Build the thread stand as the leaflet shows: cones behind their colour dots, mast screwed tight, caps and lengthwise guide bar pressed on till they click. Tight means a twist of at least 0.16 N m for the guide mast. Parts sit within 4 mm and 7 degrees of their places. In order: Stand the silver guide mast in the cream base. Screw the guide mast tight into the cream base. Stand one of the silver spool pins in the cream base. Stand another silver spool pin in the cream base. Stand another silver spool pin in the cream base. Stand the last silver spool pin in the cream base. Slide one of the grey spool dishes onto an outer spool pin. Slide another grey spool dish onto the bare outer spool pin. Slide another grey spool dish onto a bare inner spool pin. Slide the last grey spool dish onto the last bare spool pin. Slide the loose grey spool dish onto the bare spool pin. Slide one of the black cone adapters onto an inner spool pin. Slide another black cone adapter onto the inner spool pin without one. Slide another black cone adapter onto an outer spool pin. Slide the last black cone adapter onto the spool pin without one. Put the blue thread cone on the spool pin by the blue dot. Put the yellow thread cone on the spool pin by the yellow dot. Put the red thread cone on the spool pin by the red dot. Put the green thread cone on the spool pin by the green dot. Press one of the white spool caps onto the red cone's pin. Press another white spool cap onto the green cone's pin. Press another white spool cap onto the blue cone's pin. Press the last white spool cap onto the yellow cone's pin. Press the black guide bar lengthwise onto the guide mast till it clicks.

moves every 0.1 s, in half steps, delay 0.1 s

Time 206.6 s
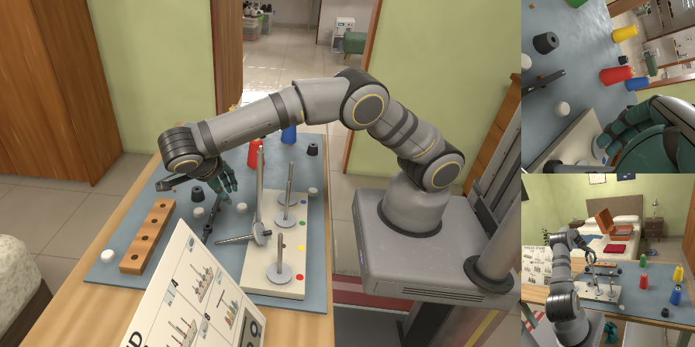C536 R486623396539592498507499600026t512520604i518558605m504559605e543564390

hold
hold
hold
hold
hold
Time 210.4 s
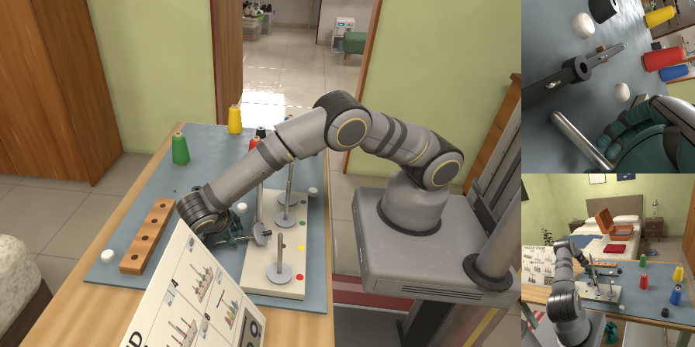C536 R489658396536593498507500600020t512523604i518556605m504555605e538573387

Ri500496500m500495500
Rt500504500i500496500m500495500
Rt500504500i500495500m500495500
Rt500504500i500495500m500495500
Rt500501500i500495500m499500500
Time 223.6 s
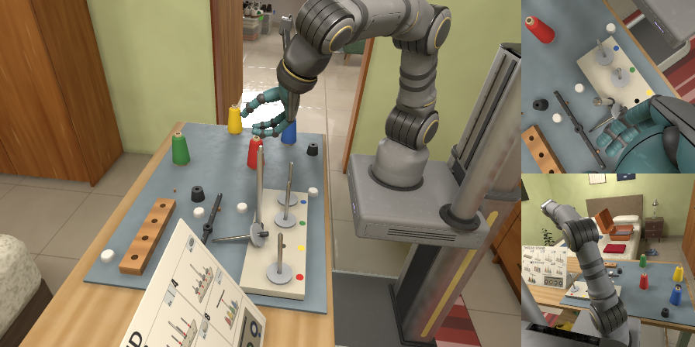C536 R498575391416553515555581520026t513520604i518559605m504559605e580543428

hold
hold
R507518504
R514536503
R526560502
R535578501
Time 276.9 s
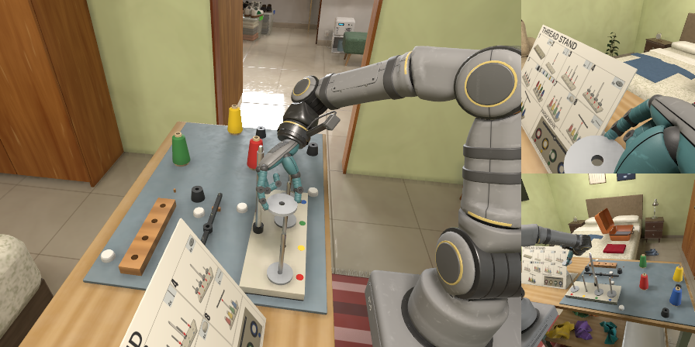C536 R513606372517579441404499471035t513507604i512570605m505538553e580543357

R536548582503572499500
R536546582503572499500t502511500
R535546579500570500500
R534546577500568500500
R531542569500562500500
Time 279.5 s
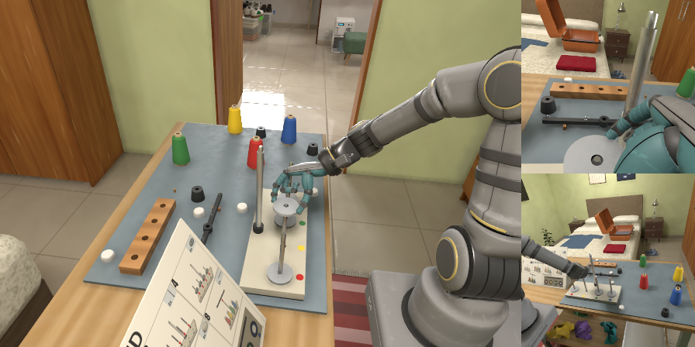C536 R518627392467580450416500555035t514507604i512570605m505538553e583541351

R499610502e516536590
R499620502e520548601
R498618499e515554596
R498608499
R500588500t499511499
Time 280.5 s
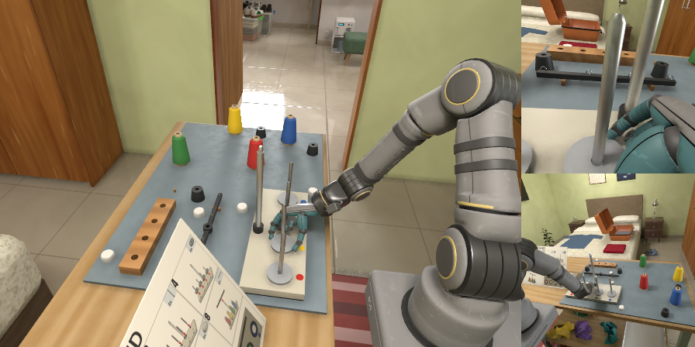C536 R518656392467580449416500555036t514506604i512571605m505538553e587554377

Rt500498500i500502500
Rt500495500i500506500m500500501
Rt499495500i500506500m500499504
Rt499497500m500500505
Rm500500505
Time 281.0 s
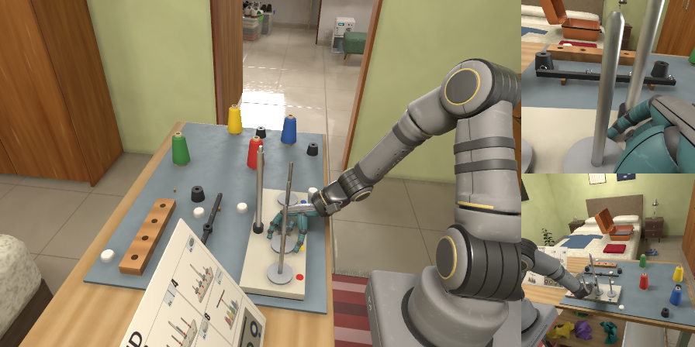C536 R518656392467580450416500555044t514501604i512577605m505538554e587554377

Rt499500500m500500505
R498500499m500499504
R498482499t499501500m500499503
R498454499502502501500t500505500i501495500
R498428499m500500501
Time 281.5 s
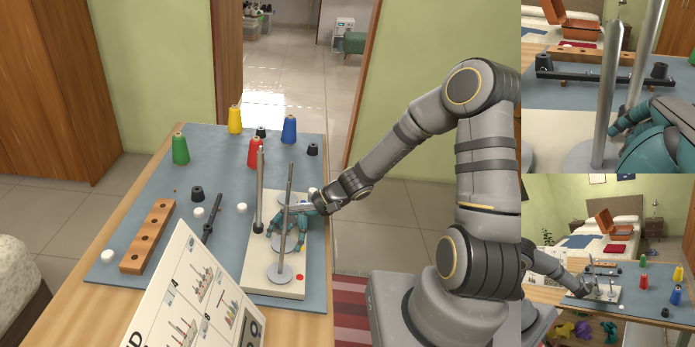C536 R518654392467580450416500555045t513500604i512578605m505536561e587553376

R498400504503504499500t500505500i500495500
R498378508504504497500t500504500i500495500
R497368530504504497500t500504500i500495500
R493372559502504496500t500504500
R489396595502504496500t500502500
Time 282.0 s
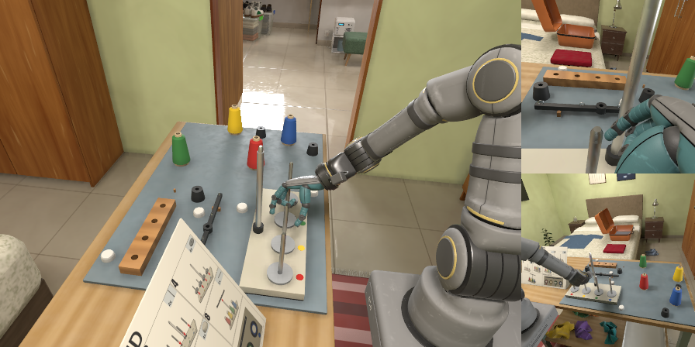C536 R518633393466581453418499557035t513506604i513571605m505536562e584542356

R487428627502506496500t500506500i500493500m500500498
R483460650504506497500t500501500i500498500m500501500
R477486662504506497500i500501500m500500501
R460502661505506498500m500500501
R435512651506506496500
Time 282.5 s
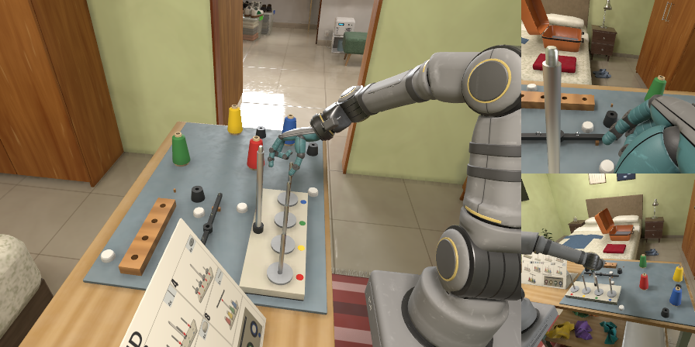C536 R515616417466583455419500559029t513510604i513566605m505537562e584545363

R403514626506506496500
R374516599506508496500
R350516565
R336518540505508498500
R332532521505508498500
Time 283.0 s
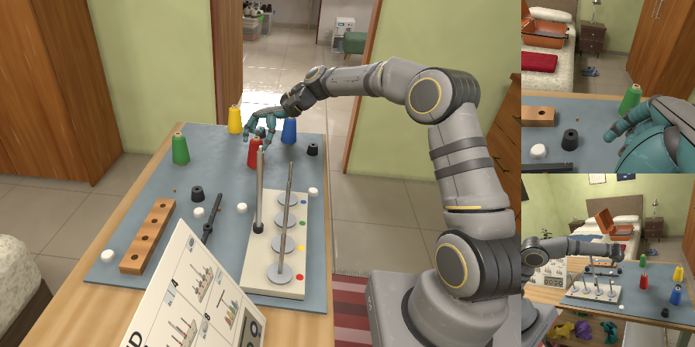C536 R497616441467585458421500562031t513509604i513569605m505537562e573560381

R336554512505506498500
R360588505505506498500
R390620502505506498500
R427636500505506498500
R458634500505506498500
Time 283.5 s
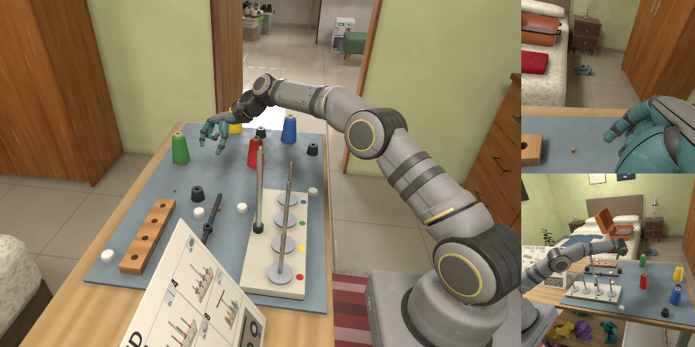C536 R468626445468586461424501565031t513509604i513569605m505537562e553581386

R480616499
R491592500
R496566498
R498542499
hold
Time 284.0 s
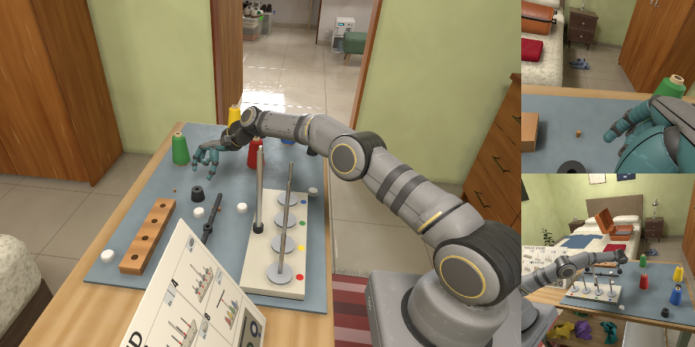C536 R463645445468587464426500567031t513509604i513569605m505537562e549592387

hold
hold
hold
R493522492
R487536485503500499500
R482552478
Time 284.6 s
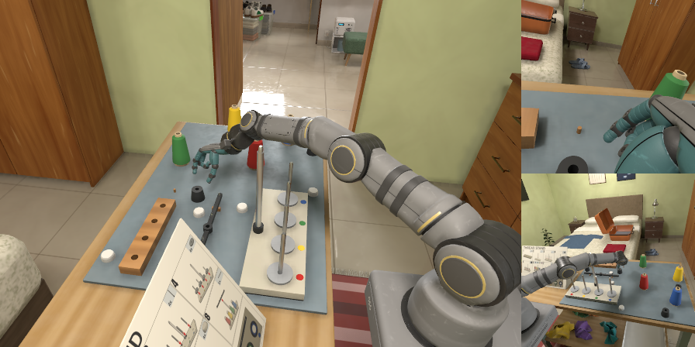C536 R463647445467587464426500567031t513509604i513569605m505537562e549593387

R483562476t500503500i500497500
R486562482t500506500i500495500
R492554489
R495540496t500505500i500495500
Rt500504500i500495500
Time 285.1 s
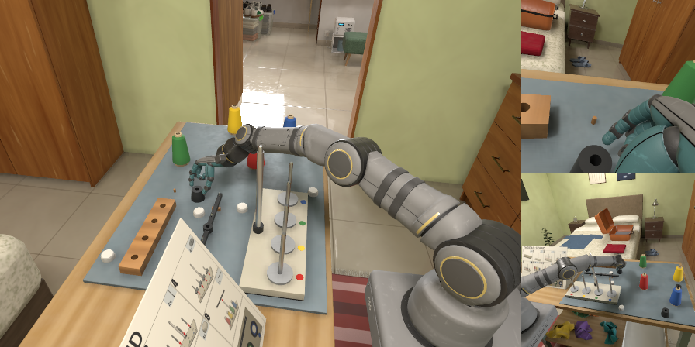C536 R460655441468588465426499567025t513514604i513565605m505537562e547595387

Rt500504500i500495500
Rt500504500i500495500
Rt500499500i500499500
Rt500504499i500495499m500500499
Rt501508498i501491498m500500497
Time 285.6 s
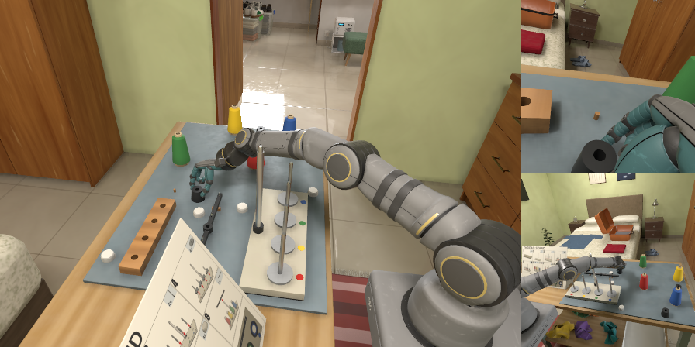C536 R460657441468588465426499567020t513516605i513561606m505537562e547597387

Rt501511498i501489498
Ri501490498m500500497
Rt500511498i501489498m500500497
hold
Rm500500497
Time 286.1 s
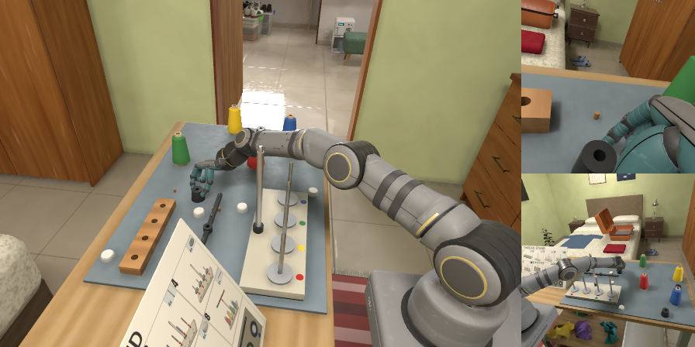C536 R460657441468588465426499567017t513518604i513559605m505537558e547597387

R500508500t501511498
R500494500
R500472500m500500498
R503442499500498500500
R506416496500496500500
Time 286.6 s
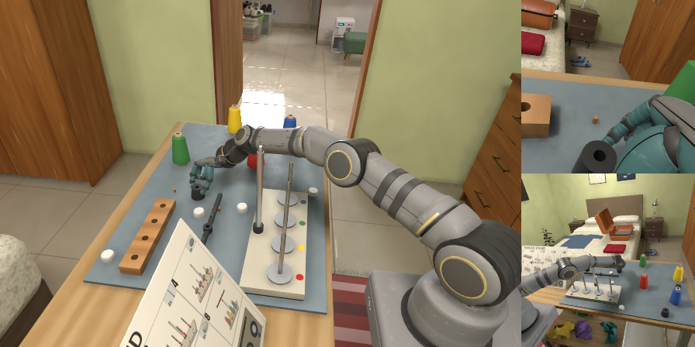C536 R460654441468588465426499567017t512518604i513559606m505537555e547595387

R524390492500494500500m500501498
R545376484498492499500
R579382474498492499500
R609400464498492499500
R636428453500492500500
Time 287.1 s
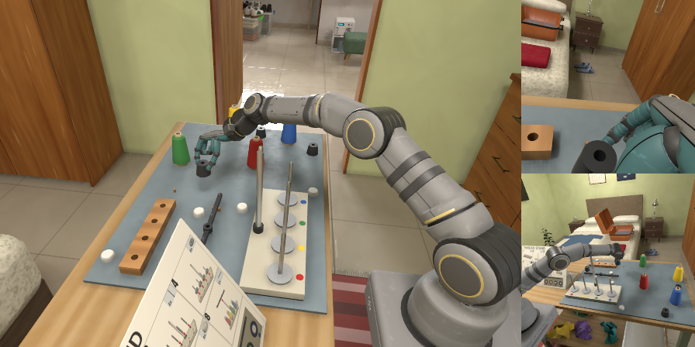C536 R468631439469588464423499564018t512518604i513559606m505538553e553578385

R652452447501490498500
R661470443501490498500
R663478444499490497500
R661484443498490499500
R655486447498490499500
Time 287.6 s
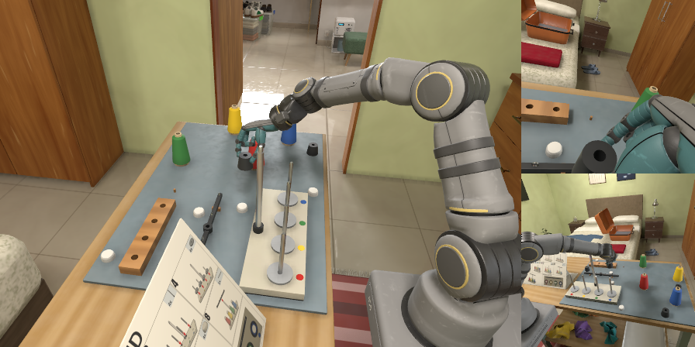C536 R498620429471588463420499560018t512518604i513559606m505538553e574554375

R639490452498492499500
R619492458498492499500
R591496469
R565500476
R539504488
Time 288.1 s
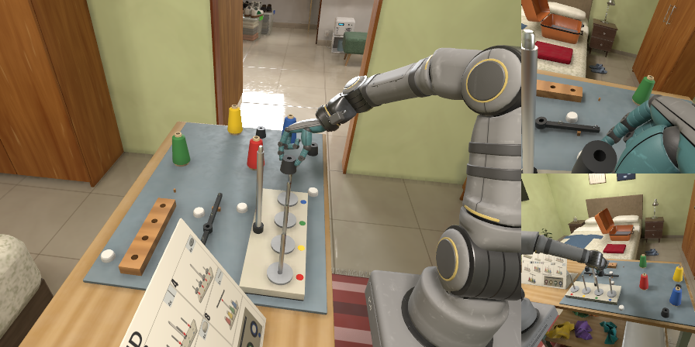C536 R522615421473588462417499556018t512518604i513559606m505538553e585544361

R519508494
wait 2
R500512500
hold
R498512499
R491514491
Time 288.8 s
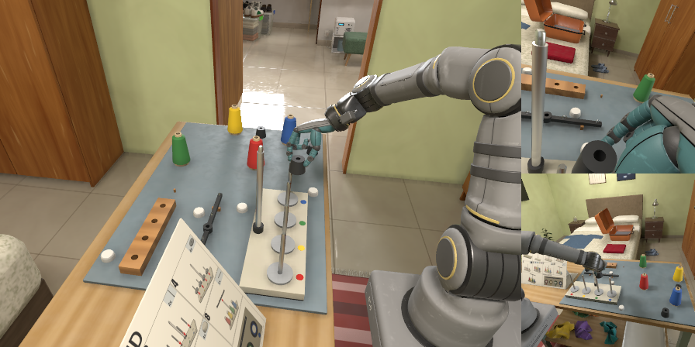C536 R526615419473588461417499556018t512518604i513559606m505538553e585543359

R485516481
R476518471
R472520466
R475526470
R482530478
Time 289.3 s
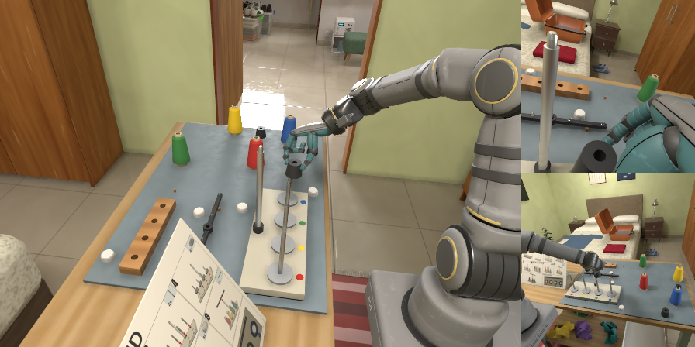C536 R523616416473588461417499556018t512518604i513559606m505538553e585542357

R490534488
R494538495
R496544498
R498552499
R498568499e509514536
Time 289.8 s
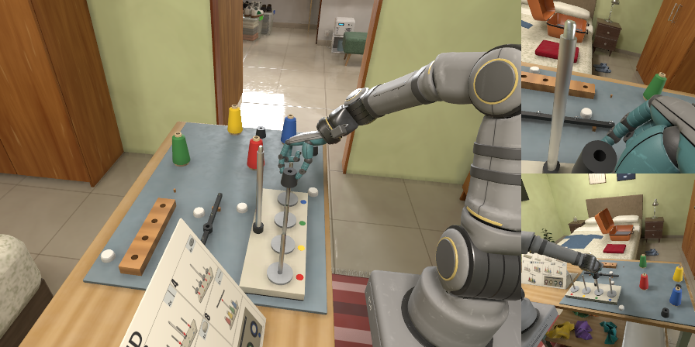C536 R521620413473588461417499556018t512518604i513559606m505538553e584542357

R500586500
R500604500
R500614500
R498612499
R498602499
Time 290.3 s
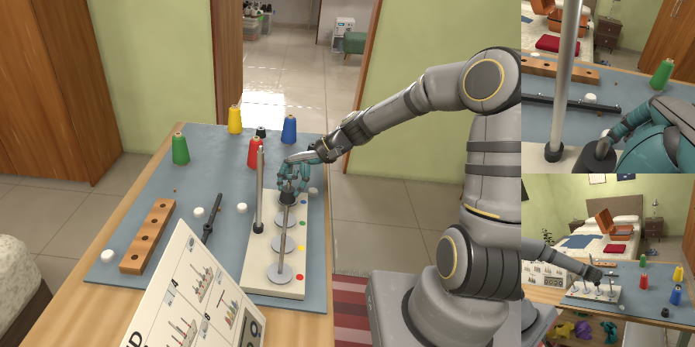C536 R521635413473588460417499555018t512518604i513559606m505538553e586547367

R500584500
R500564500t502508499i501492498
R500544500t500503500i500497500
R498530499t500499500i500501500
Rt500499500i500502500
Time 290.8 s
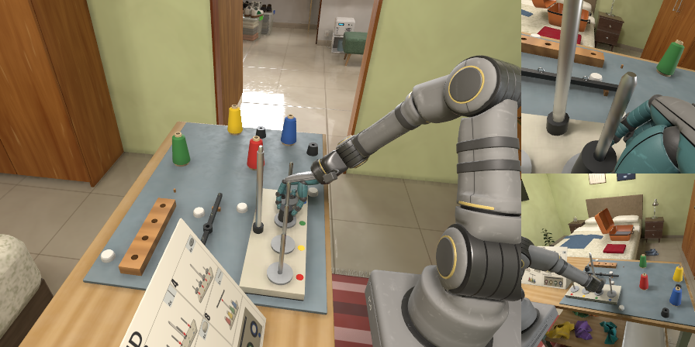C536 R521649413473588461417499555018t513518604i513559606m505538553e588553376

Rt500498500i500502500
Rt500498500i500502500
Rt500494500i500506500m500500501
Rt500495500m500499505
Rt500498500m500498506
